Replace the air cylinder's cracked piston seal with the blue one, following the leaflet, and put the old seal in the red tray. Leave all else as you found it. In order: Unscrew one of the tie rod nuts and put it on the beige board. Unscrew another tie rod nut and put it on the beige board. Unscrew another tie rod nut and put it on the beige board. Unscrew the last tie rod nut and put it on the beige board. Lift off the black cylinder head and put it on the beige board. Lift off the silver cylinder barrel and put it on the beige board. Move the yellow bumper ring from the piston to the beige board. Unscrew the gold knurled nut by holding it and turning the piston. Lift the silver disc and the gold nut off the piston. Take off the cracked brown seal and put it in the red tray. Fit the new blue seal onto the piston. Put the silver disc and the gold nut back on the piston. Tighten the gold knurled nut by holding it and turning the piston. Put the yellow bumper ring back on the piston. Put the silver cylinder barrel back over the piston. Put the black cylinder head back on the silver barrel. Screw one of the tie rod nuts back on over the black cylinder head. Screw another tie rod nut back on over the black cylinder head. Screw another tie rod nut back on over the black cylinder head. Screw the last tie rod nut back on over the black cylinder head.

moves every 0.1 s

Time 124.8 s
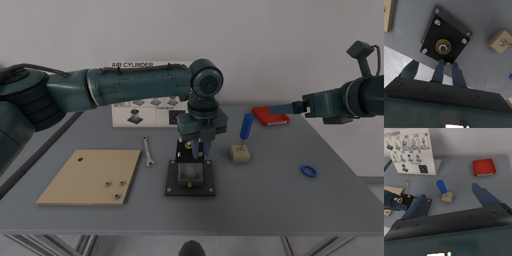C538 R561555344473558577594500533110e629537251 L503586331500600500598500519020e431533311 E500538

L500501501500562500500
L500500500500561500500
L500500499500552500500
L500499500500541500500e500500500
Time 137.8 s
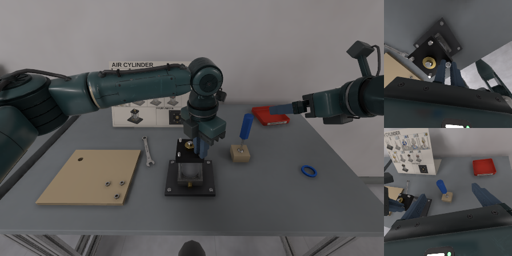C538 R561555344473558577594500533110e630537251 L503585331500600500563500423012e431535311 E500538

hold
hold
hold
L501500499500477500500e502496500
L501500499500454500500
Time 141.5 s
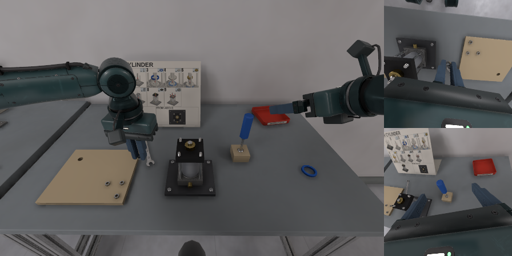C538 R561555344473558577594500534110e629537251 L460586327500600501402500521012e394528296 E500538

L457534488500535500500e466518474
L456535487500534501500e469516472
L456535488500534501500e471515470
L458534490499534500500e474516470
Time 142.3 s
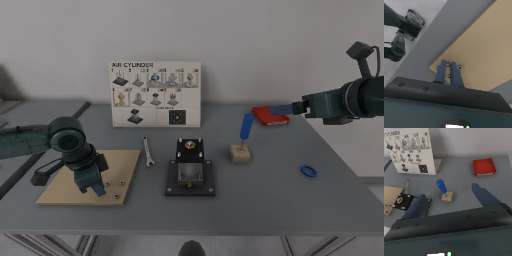C538 R561556344473558577594500533110e630538251 L430614320501600500449501586012e373541274 E500538

L496517499
L498513499
L500508500
L500504501500500499514
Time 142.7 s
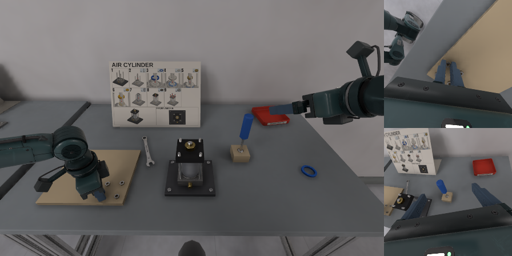C538 R561555344473558577594500533110e629538251 L429618319500600500451500587013e373543274 E500538

L500501501500500499509
hold
hold
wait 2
L502490500500501501500
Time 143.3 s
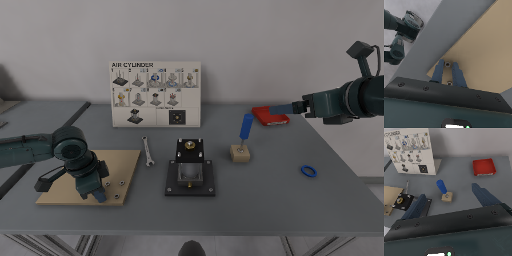C538 R561555344473558577594500533110e629538251 L429619319501600500451501587021e373543274 E500538

L505479501500505501511
L516468505500516500500
L527464509500528500518
L535463513500536500500e519484527
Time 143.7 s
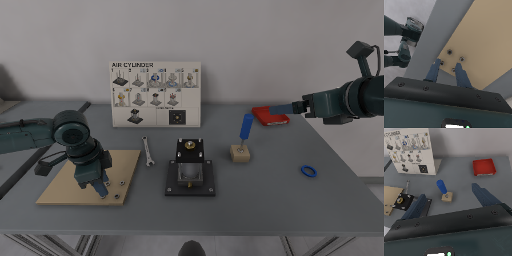C538 R561555344473558577594500533110e630538251 L435607321500600500471500596041e375539278 E500538

L538465515500540500514e524482530
L539464515500541500500e526482529
L539463515500541500514e529484528
L539463516500540500500e531482526
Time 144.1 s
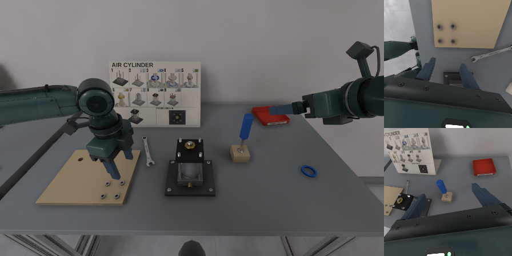C538 R561556344473558577594500533110e629538251 L451592327500600500529500596063e386532290 E500538

L541464516500541500514
L544469516500542500500
L549475516500543500515
L553485513500542500500
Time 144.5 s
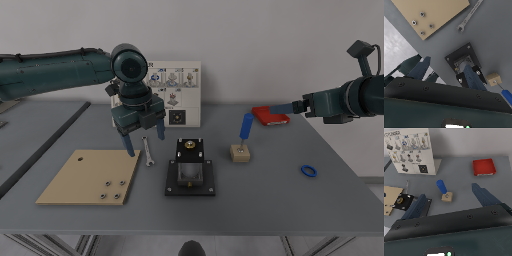C538 R561555344473558577594500533110e629538251 L469578334500600500578500563086e402526301 E500538

L556492510500542500514e548496521
L554499509500540499500e549499518
L548505508500535499503e545503514
L534515506501524500500
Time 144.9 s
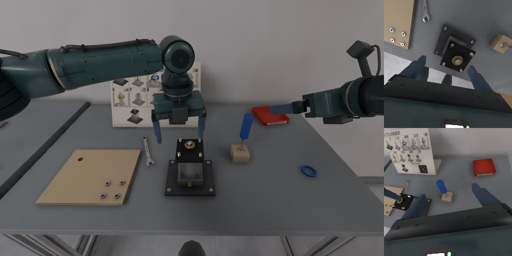C538 R561555344473558577594500533110e629538251 L491577338500600499599501511101e422526309 E500538

L519524504501514500500
L506527501
L500525500
L499519500
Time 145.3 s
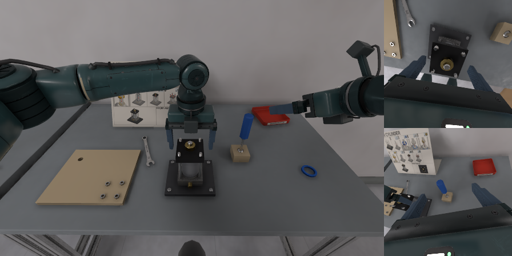C538 R561555344473558577594500533110e629538251 L497587339499600500600501499101e427531310 E500538

L499514500500500500460
L499507501500500500460
L499502501500500499460
L500500500500500499460
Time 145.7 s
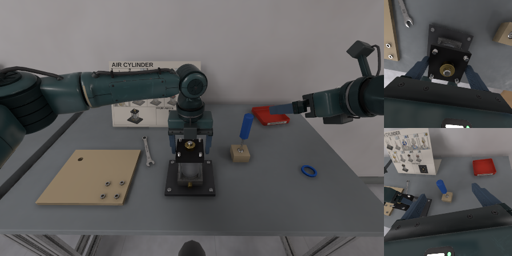C538 R561555344473558577594500533110e629538251 L496591339500600500600500499083e427534311 E500538

L500500500500500500460
L501500500500500500490
L501500500500500500490
L501500500500500500490
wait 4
L501492500
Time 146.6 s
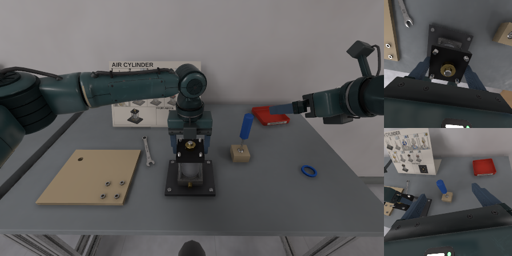C538 R561555344473558577594500533110e630538251 L496591339500600500600500499079e427534311 E500538

L500482500
L500471500e500484498
L498465500e499480497
L495462500e497480496
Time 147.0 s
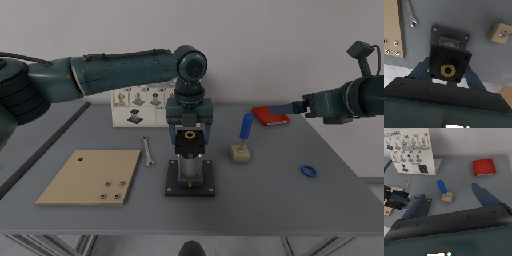C538 R561555344473558577594500533110e629538251 L496579339500600500600500499079e426529310 E500538

L488464499e491483495
L472476498e475490492
L456491497e462497489
L445501496e453503485
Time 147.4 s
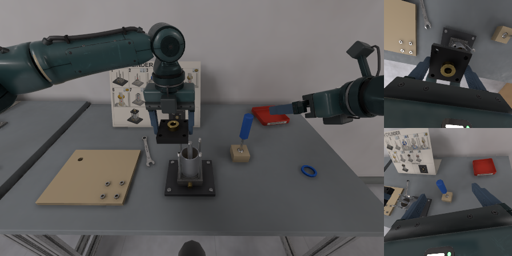C538 R561555344473558577594500534110e629538251 L482572338500600500600500499079e417524307 E500538

L444505495e451506481
L444508495e453507478
L443511495
L443517495
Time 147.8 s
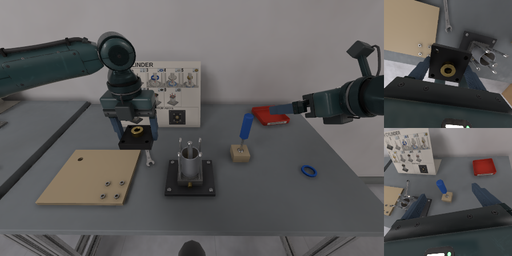C538 R561555344473558577594500534110e629538251 L459576336500600500600500499079e397527298 E500538

L446523495
L448526496
L450526497e470511471
L450526497
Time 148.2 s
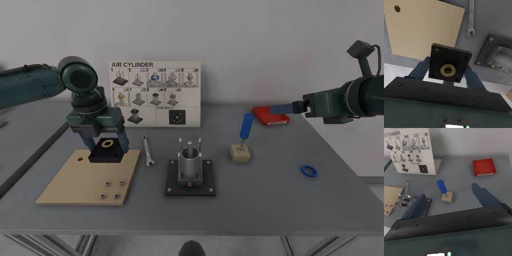C538 R561555344473558577594500533110e629538251 L437587335500600500600500499079e382534286 E500538

L450526497
L450526497
L449527497
L449528498
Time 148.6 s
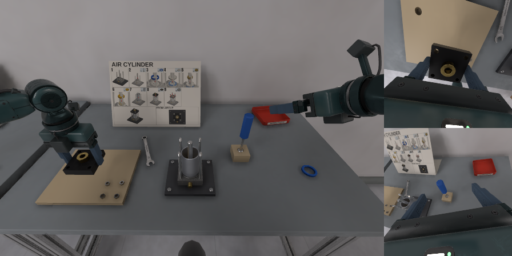C538 R561555344473558577594500533110e629538251 L416598333500600500600500499079e373539274 E500538

L450528498
L459525498
L471522497e494503487
L485521497e497502493
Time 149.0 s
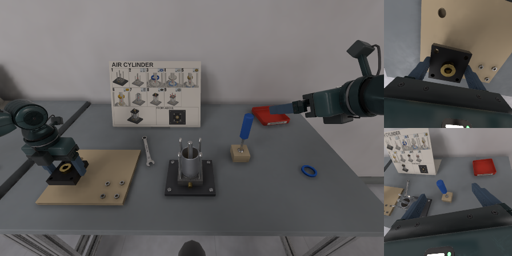C538 R561555344473558577594500533110e630538251 L400610333500600500600500499079e369543266 E500538

L493522498e499502498
L499519499
L501513501
L501506500
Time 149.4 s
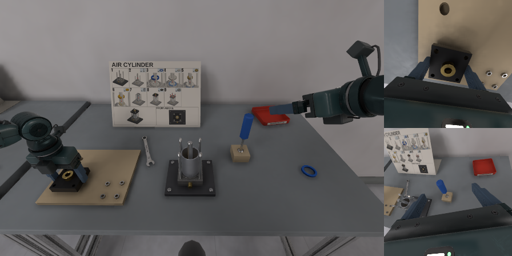C538 R561555344473558577594500533110e629538251 L400617332500600500600500499079e369544266 E500538

L500503500500500500518
hold
hold
hold
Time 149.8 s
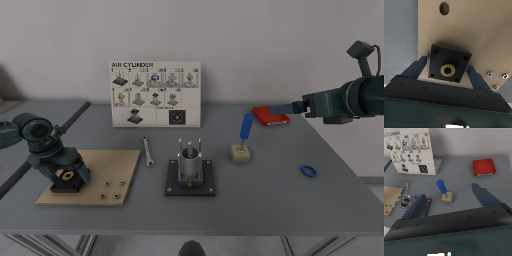C538 R561555344473558577594500533110e629538251 L399617333500600500600500499097e369544266 E500538

hold
hold
L500490499
L501478498
L508467499500500500503
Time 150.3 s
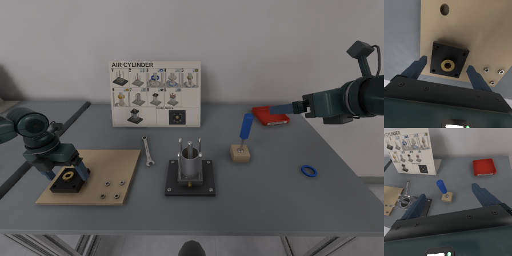C538 R561555344473558577594500533110e629538251 L400612332500600500600500499097e368543265 E500538

L518463500500500500495
L534467502
L546473505500500500489
L551477506
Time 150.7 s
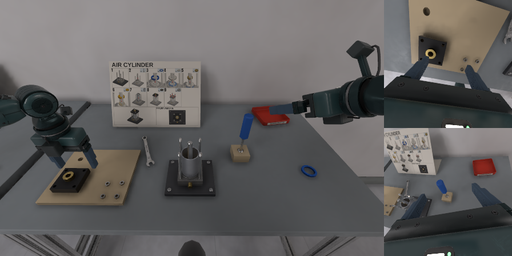C538 R561555344473558577594500533110e629538251 L415598333500600500600500499089e370540270 E500538

L551478505500500500496e519489531
L550477505
L551476506500500500497
L550477506
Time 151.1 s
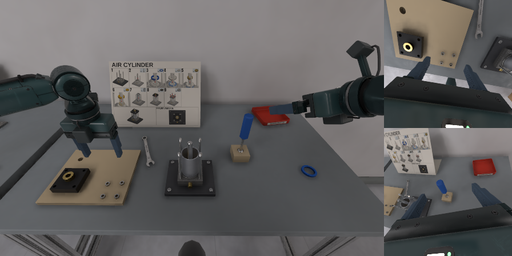C538 R561555344473558577594500533110e629538251 L436589335499600500600501499082e379536283 E500538

L549477506500500500496
L550477504e531484528
L552478504
L553481504
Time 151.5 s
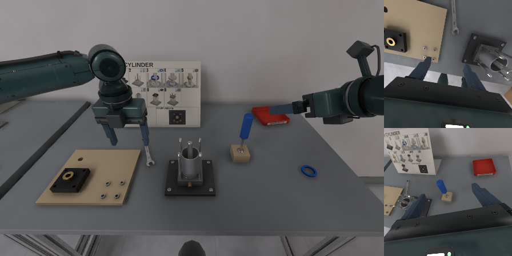C538 R561555344473558577594500533110e629538251 L457579337499600500600501499078e392530295 E500538

L554486504
L555491504
L555494503500500499503e544492520
L553499502
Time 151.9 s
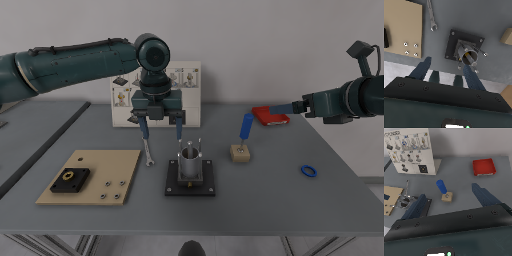C538 R561555344473558577594500533110e629538251 L480576338499600500600501499081e410527305 E500538

L550504501
L540514501500500500495
L528522501
L514528501
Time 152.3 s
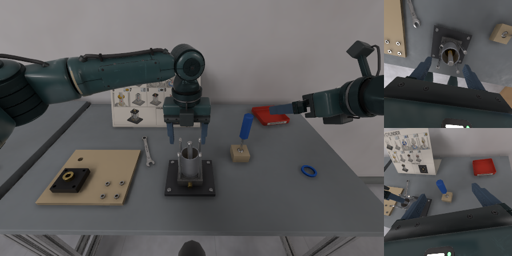C538 R561555344473558577594500533110e629538251 L495582339499600499600501499076e425529310 E500538

L505532501e502514502
L501532501e499513501
L501529500e499514501
L501522500e500512501
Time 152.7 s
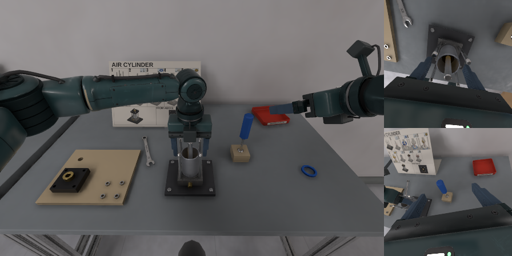C538 R561555344473558577594500533110e629538251 L496595339499600500600501499076e426535311 E500538

L500514500e499505500
L500506500e500501500
hold
hold
L500500500500500500460
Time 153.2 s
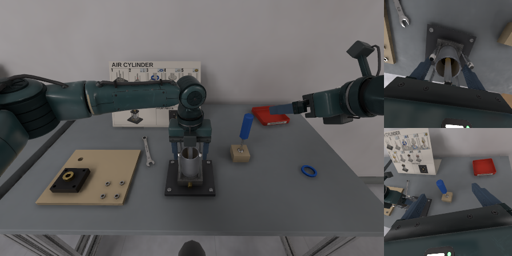C538 R561555344473558577594500533110e629538251 L496597339499600500600501499076e427536311 E500538

L500500500500500500460
L500500500500500500460
L500500500500500500460
L500500500500500500460
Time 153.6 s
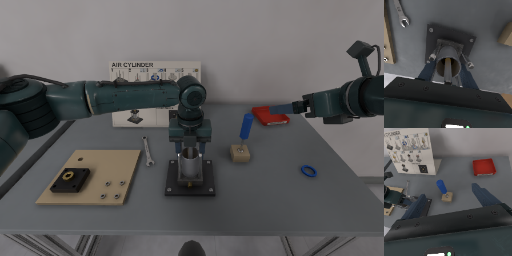C538 R561555344473558577594500533110e629538251 L496597339499600500600501499055e427536311 E500538

L500500500500500500490
L500500500500500500490
L500500500500500500490
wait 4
L500492500
L499483500
L499472500
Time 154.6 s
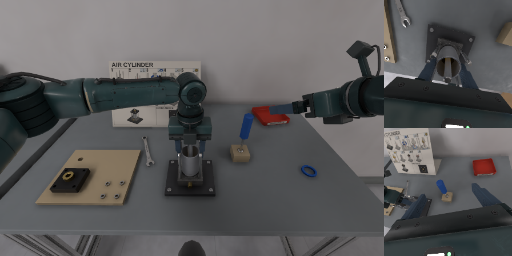C538 R561555344473558577594500533110e629538251 L496594339499600500600501499055e426535311 E500538

L499465500
L500456501
L500450501
L500448499e503473495
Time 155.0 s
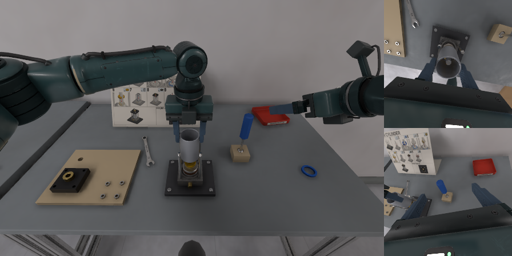C538 R561555344473558577594500533110e629538251 L496577339500600500600500499055e427527310 E500538

L497451498e501473494
L489458499e494479493
L478468501e485486493
L463485504e471496492
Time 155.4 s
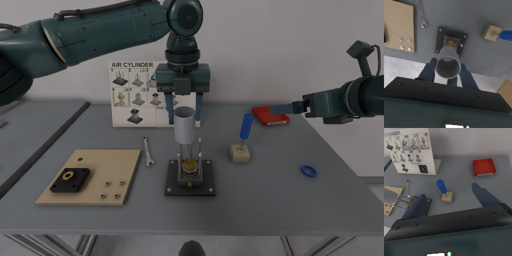C538 R561555344473558577594500533110e629538251 L491559339500600500600500499055e424518307 E500538

L450497505e459503489
L442506507e454509486
L441509509e456510484
L444515510e461512484
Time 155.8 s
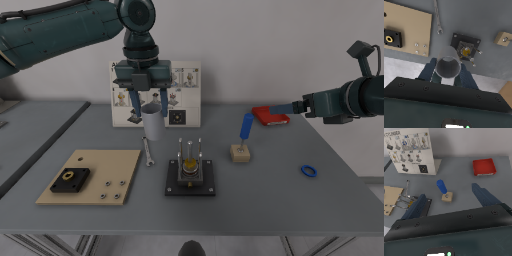C538 R561555344473558577594500533110e629538251 L469560342500600500600500499055e407521302 E500538

L447520510500500500500e465514484
L450525512e469515484
L453528513
L453530513
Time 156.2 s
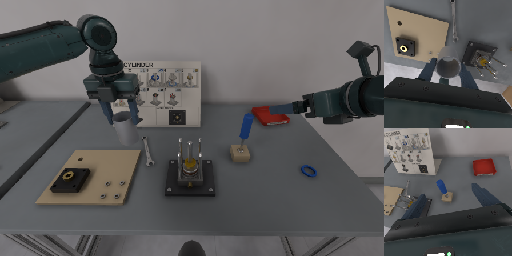C538 R561555344473558577594500534110e629538251 L448570347500600500600500499055e394527296 E500538

L453529513
L451530514
L450530514
L450531514e486510487
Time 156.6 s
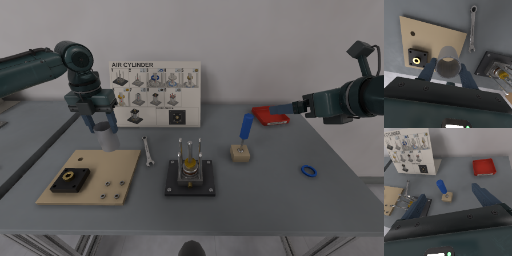C538 R561555344473558577594500533110e629538251 L427583352500600500600500499055e386535290 E500538

L452530512e489511490
L462527511e494511495
L472526509e497510497
L484524506
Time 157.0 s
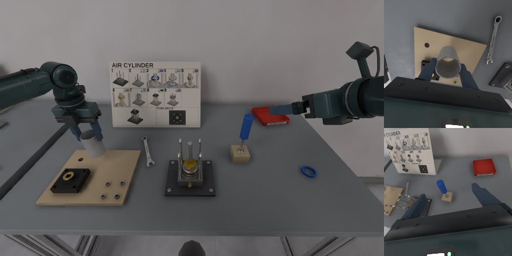C538 R561556344473558577594500533110e630538251 L411595357500600500600500499055e383539287 E500538

L491522502
L497518500
L500514499
L501508499
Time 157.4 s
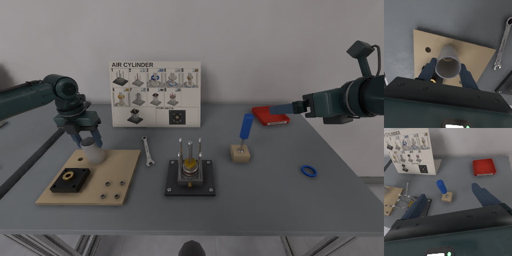C538 R561555344473558577594500533110e629538251 L409603358500600500600500499055e383542287 E500538

L501503500500500500521
hold
hold
hold
hold
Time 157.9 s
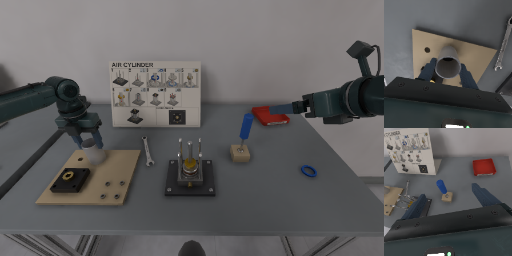C538 R561555344473558577594500533110e629538251 L409604358500600500600500499057e383542287 E500538

hold
hold
hold
hold
hold
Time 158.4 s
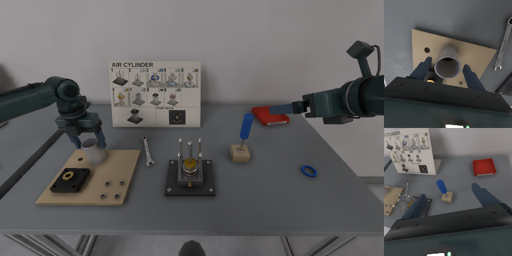C538 R561555344473558577594500533110e629538251 L409604358500600500600500499076e383542287 E500538

L500488500
L500476499
L505468497503502500503
L514471493506504500494
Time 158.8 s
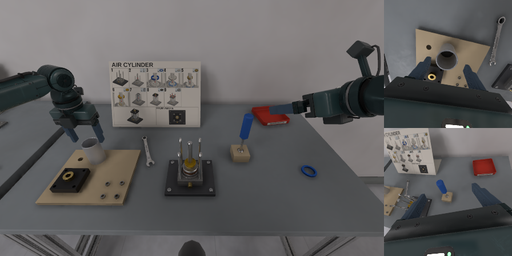C538 R561555344473558577594500533110e629538251 L411594357500600503600500497079e382540286 E500538

L530479488512509499500
L544489484517513498486e486496482
L550494481520516497500e486498481
L552496480521516496496
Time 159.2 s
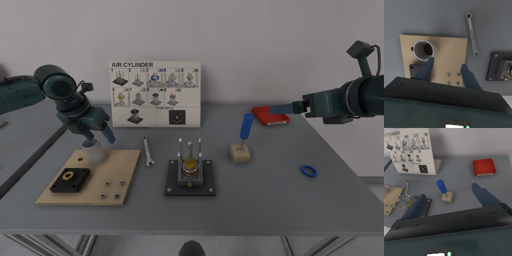C538 R561555344473558577594500533110e629538251 L428589350506596527598501478061e376538279 E500538

L553500478521516494500
L554504477520517493495
L554507477520517491500
L554508477520517490495
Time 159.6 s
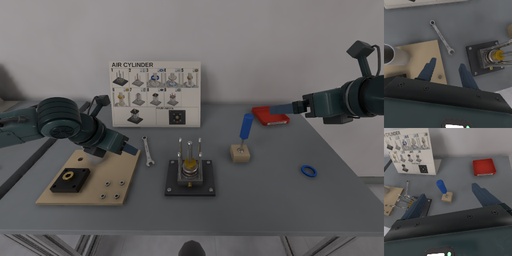C538 R561555344473558577594500533110e629538251 L451591340524583551590500456052e373542274 E500538

L553509477519516489500
L553509478518516488495
L554510479517517487500
L554510480516516487500
